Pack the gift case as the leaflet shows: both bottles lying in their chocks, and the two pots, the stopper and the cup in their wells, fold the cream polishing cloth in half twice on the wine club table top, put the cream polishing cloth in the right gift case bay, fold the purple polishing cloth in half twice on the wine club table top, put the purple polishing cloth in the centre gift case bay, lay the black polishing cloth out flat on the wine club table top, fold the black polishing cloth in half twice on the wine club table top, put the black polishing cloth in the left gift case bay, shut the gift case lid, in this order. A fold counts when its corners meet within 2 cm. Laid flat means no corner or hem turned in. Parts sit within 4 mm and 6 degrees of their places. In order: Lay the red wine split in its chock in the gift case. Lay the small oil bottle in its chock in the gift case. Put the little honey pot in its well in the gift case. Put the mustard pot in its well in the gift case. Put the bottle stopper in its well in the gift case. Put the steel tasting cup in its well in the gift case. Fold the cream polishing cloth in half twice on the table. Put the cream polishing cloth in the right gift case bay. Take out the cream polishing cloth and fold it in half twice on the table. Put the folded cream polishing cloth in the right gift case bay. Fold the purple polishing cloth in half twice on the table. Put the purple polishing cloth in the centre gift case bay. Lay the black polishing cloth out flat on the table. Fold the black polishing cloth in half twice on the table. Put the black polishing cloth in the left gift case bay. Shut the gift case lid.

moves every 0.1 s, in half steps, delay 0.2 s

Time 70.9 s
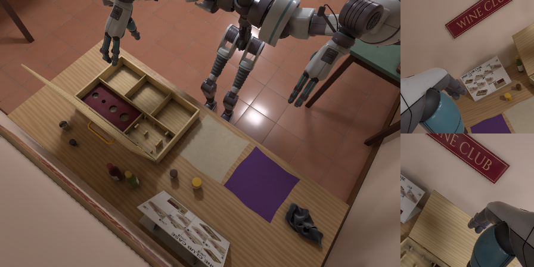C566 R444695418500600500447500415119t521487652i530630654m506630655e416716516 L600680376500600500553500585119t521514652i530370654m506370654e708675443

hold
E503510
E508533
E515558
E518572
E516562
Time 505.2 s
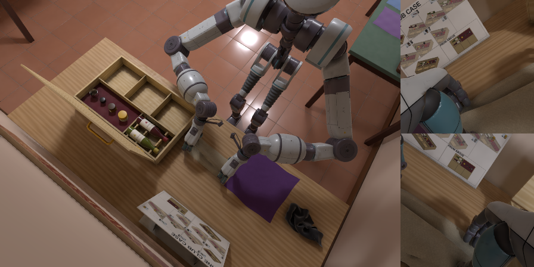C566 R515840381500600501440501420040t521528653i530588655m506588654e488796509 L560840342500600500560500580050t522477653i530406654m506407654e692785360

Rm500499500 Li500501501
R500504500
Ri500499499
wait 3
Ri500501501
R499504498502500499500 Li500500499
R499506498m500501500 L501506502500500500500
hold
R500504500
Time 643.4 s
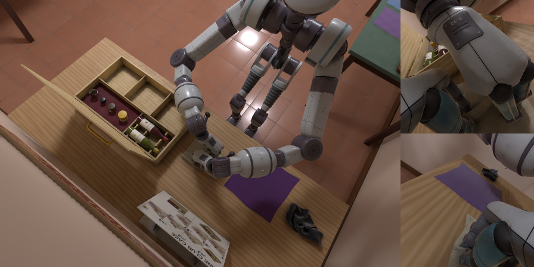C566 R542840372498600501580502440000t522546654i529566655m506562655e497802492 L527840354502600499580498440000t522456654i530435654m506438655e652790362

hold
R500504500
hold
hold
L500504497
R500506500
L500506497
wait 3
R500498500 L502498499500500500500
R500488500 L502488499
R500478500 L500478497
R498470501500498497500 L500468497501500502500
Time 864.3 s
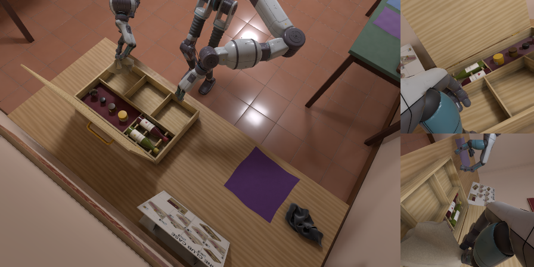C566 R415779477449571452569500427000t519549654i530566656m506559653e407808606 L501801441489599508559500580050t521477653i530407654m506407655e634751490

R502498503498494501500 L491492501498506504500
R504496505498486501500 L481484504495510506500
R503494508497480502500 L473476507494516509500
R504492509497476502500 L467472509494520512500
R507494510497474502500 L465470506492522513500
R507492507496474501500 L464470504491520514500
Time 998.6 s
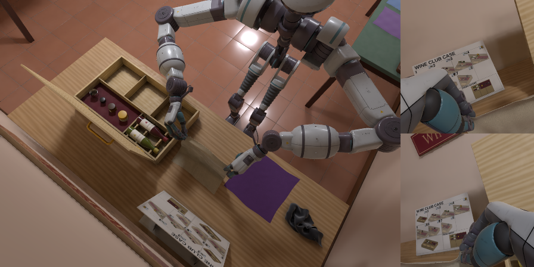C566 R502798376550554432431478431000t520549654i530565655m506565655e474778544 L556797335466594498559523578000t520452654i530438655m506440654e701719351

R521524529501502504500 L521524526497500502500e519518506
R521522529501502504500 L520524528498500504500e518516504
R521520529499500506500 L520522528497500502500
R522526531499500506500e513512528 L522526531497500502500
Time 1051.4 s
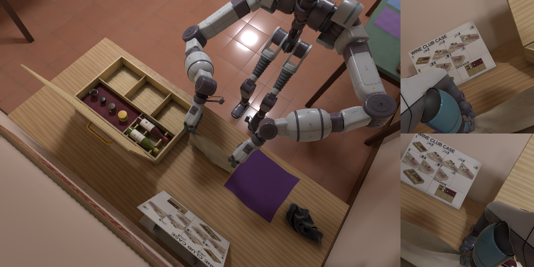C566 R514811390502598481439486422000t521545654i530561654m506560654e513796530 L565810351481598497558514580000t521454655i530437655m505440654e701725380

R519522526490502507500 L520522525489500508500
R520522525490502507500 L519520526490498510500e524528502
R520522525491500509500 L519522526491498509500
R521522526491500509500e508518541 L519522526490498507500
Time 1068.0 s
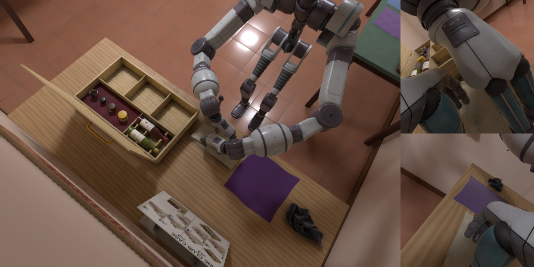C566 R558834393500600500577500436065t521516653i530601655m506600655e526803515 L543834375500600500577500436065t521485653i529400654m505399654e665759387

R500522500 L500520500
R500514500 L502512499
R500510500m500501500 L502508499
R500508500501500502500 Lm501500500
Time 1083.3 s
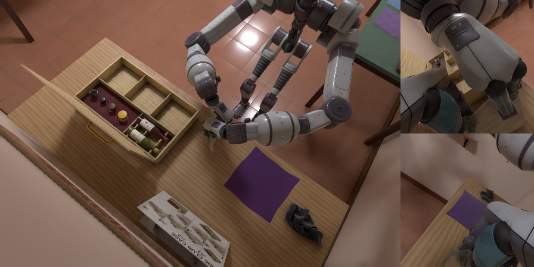C566 R551800398500600500579500439000t519544654i530561654m506561654e517790512 L537798380500600501579500438000t522456654i529437655m506436655e663742385

R462482515 L463484517498500501500
R457480519 L457482519
R452478519 L452480522e458484513
R454478518 L454480521
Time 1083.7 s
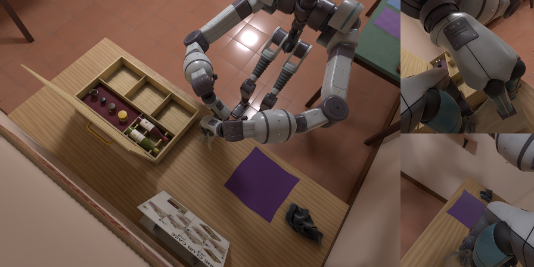C566 R545797400500600500579500439000t519544654i530561654m506561654e515789514 L531796382500600500579500438000t522456654i529437655m506436655e660742386

R457478519 L452482519
R458482520 L454488518
R455484520 L454488521
R455488523 L455490523
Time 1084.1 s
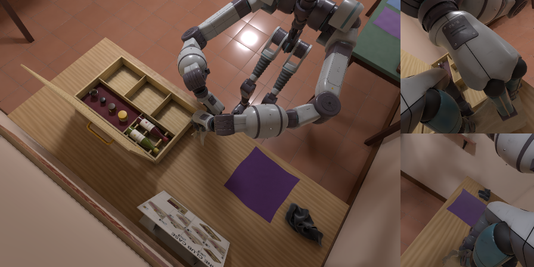C566 R536793404500600500579500439000t519544654i530561654m506561654e512785517 L522793387500600500579500438000t522456654i529437655m506436655e651739389

R455492523 L458492523e462490515
R456494524 L460496524e464490516
R460496524 L460498524e464494519
R460496524 L460498524e464498521
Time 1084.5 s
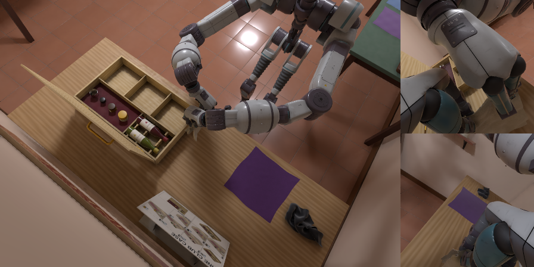C566 R527791409500600500579500439000t519544654i530561654m506561654e509783521 L513791391500600500579500438000t522456654i529437655m506436655e641738392

R463502524 L463500524e465498520
R465502523 L466502525
R469498522 L469500522
R474498521 L472498523
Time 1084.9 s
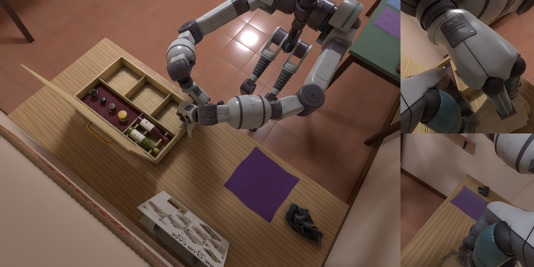C566 R519790414500600500579500439000t519544654i530561654m506561654e507782526 L505791396500600500579500438000t522456654i529437655m506436655e634737396

R474498521 L472498520
R474498521 L472498520
R474498521 L474498521
R475500520 L475498520
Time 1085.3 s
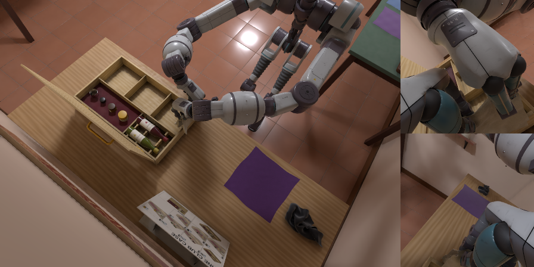C566 R513790418500600500579500439000t519544654i530561654m506561654e505782530 L499790400500600500579500438000t522456654i529437655m506436655e628737400

R479500515 L480500517
R485500511 L487500509
hold
R498500501 L498500501
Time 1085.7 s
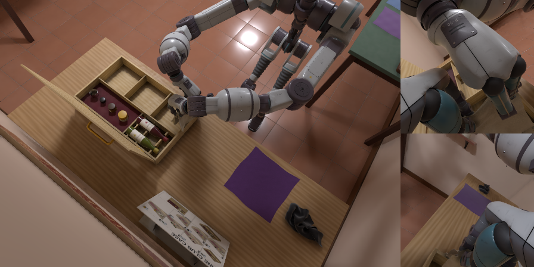C566 R508790422500600500579500439000t519544654i530561654m506561654e504781534 L494790404500600500579500438000t522456654i529437655m506436655e623737404

L500500500
hold
hold
hold
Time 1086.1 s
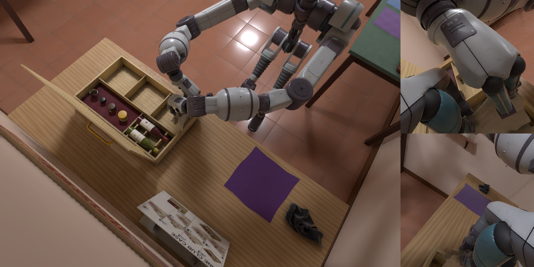C566 R508790422500600500579500439000t519544654i530561654m506561654e503781534 L494790404500600500579500439000t522456654i529437655m506436655e622737404

hold
hold
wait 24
R508496494 L506496495e508490494
R516494488 L515494489
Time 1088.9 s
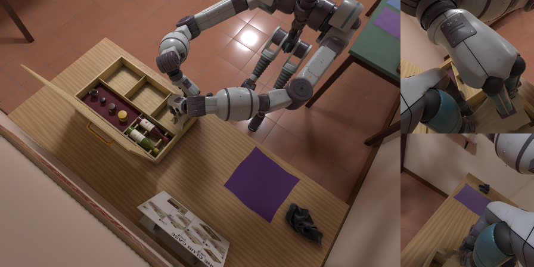C566 R508790422500600500579500439000t519544654i530561654m506561654e503781534 L494790405500600500579500438000t522456654i529437655m506436655e622737404

R523490484 L522490482
R525492480 L526490479
R526492479 L527488476
R526494479 L526488479
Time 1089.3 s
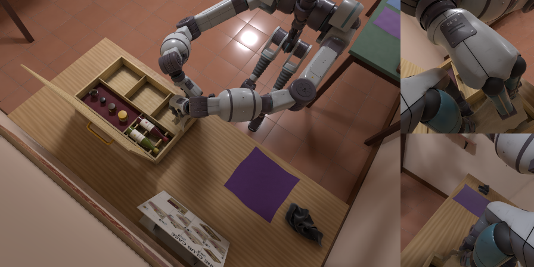C566 R511788420500600500579500439000t519544654i530561654m506561654e504781532 L497789402500600500579500438000t522456654i529437655m506436655e625736402

R522494482 L522492482
R515496487498502501500 L518494487
R509498491 L510498493
R505502496 L505502496
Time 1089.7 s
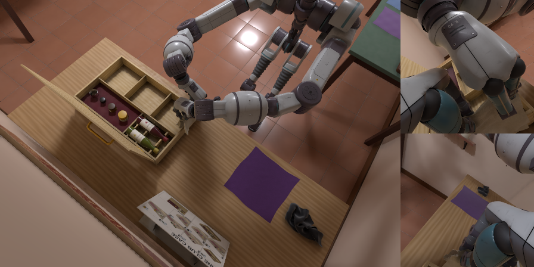C566 R516787416500600500579500438000t519544654i530561654m506561654e505781528 L502787398499600500579500438000t522456654i529437655m506436655e630735399

R503504498 L502504499
R503506500 L502508499
R502510499 L502510499
R500516500 L500514500
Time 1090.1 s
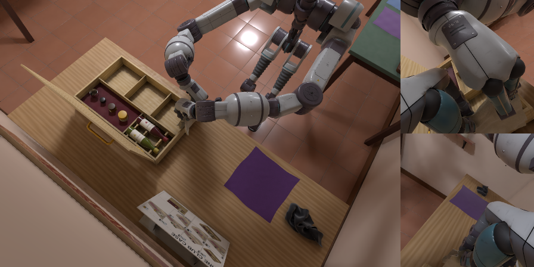C566 R517787415500600500578500438000t519544654i530561654m506561654e506781527 L503787397500600500579500438000t522456654i529437655m506436655e631736398

R500522500 L498520501e498504501
R498524501 L497526500
R497524502 L498526501
R495524504 L498526504
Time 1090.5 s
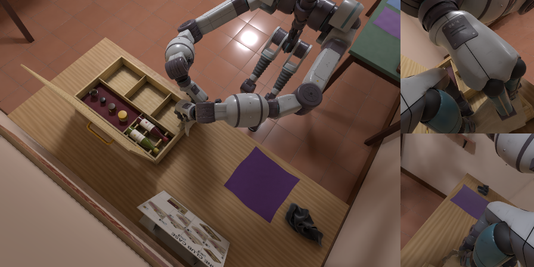C566 R517791415500600500578500438000t519544654i530561654m506561654e506782528 L503790397500600500579500438000t522456654i529437655m506436655e631737398

R492520506e497500512 L493520507
R487516509 L487516509
R481508514 L481510514
R478506518 L476508518
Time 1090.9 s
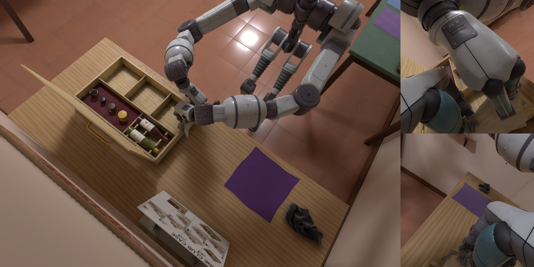C566 R516795416500600500578500438000t519544654i530561654m506561654e506784530 L502795398500600500579500438000t522456654i529437655m506436655e630739399

R475504520 L474504519
R475504520 L476502518
R476504518 L475502520
R476502518 L474502519
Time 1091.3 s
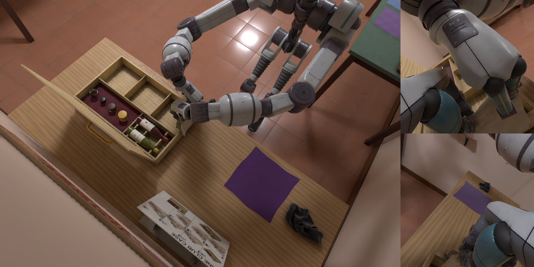C566 R511797420500600499578500438000t519544654i530561654m506561654e505784534 L497797401500600500579500438000t522456654i529437655m506436655e626740402

R474504519 L474504519e476494518
R474504521 L475506520
R475504520 L476504518
R477502519 L477504519
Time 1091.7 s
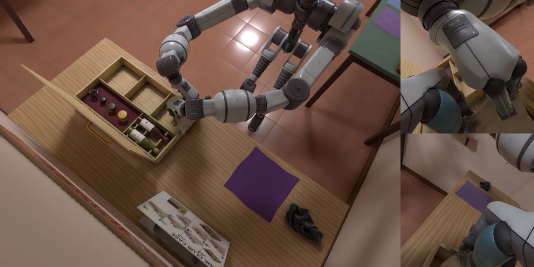C566 R506798423500600500578500438000t519544654i530561654m506561654e504783537 L492797405500600500579500438000t522456654i529437655m506436655e621740406

R481504514 L482502513
R487504509 L487504509
hold
hold
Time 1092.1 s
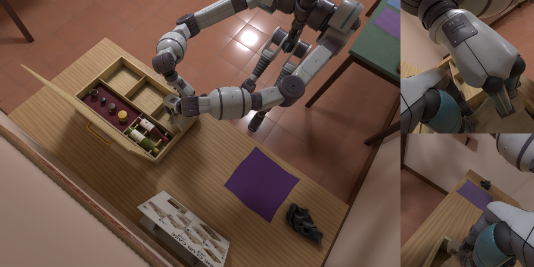C566 R502798427500600499578500438000t519544654i530561654m506561654e503783540 L488798409500600500579500438000t522456654i529437655m506436655e616740409

R500500500
hold
hold
hold
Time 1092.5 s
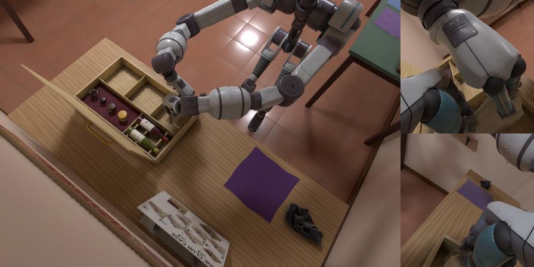C566 R501798427500600500578500438000t519544654i530561654m506561654e503783541 L487798409500600500579500438000t522456654i529437655m506436655e615741410

hold
hold
hold
hold
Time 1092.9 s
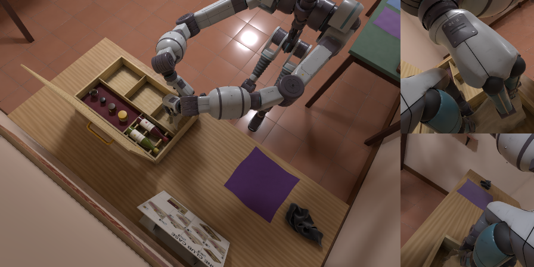C566 R501798427500600500578500438000t519544654i530561654m506561654e503783541 L487798409500600500579500438000t522456654i529437655m506436655e615741410

hold
hold
hold
hold
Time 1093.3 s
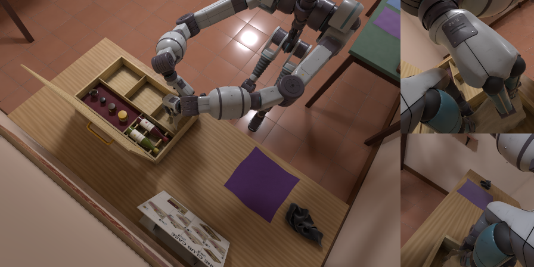C566 R501798427500600500578500438000t519544654i530561654m506561654e503783541 L487798409500600500579500438000t522456654i529437655m506436655e615741410

hold
hold
R500498500 L500498500
R502488499 L502488499
R502474496 L503474498
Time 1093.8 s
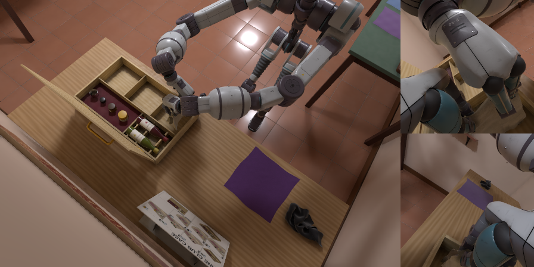C566 R501798427500600500578500438000t519544654i530561654m506561654e503783541 L487798409500600500579500438000t522456654i529437655m506436655e615741410

R504460495503498500500 L503462498
R506454495 L505456496
R508454494 L506454495e504470495
R510460493 L510456493e507470493
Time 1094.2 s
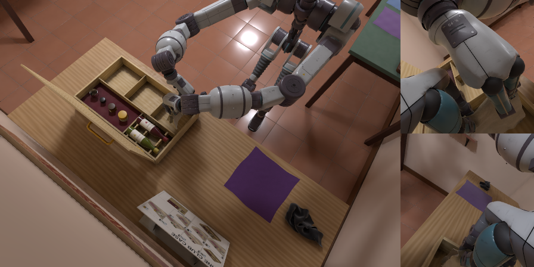C566 R501794427500600500579500438000t519544654i530561654m506561654e502781539 L488794409500600500579500438000t522456654i529437655m506436655e616739409

R515466489 L513464491e512476489
R524478485 L521478485500500497500e517490483
R532488477 L530488476e527496476
R538494470 L538494470e536500471
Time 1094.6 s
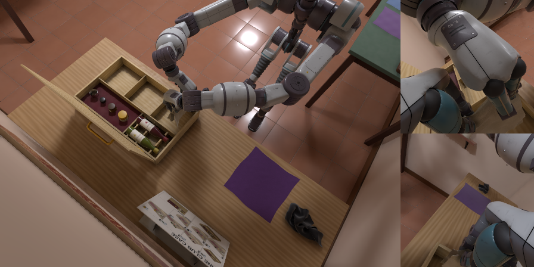C566 R504785425499600501579501439000t519544654i530561654m506561654e502777535 L490785407500600500579500438000t522456654i529437655m506436655e618733407

R541498468 L541496468e543498471
R542502470 L544500468e545502473
R543504471 L545504470e545506473
R541502471 L544502468e545504473
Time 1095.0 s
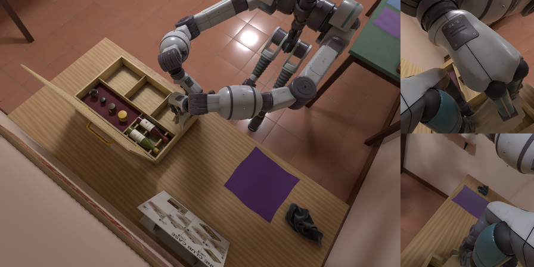C566 R511783420499600501579501439000t519544654i530561654m506561654e503778530 L497783402500600500579499439000t522456654i529437655m506436655e625732402

R539504469 L542504470e542504477
R539510469 L539506469e538506480
R533512474 L531510475e531506485
R528522480 L527522483e526514489
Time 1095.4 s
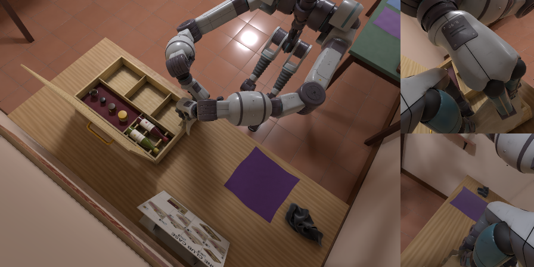C566 R520785414499600501579501439000t519544654i530561654m506561654e505780524 L506784396500600500579499439000t522456654i529437655m506436655e633734396

R517530486 L519532489e519518492
R510534490 L513534491e514518495
R508544494499500498500 L508542494e509522499
R508542497 L506540495e507520500
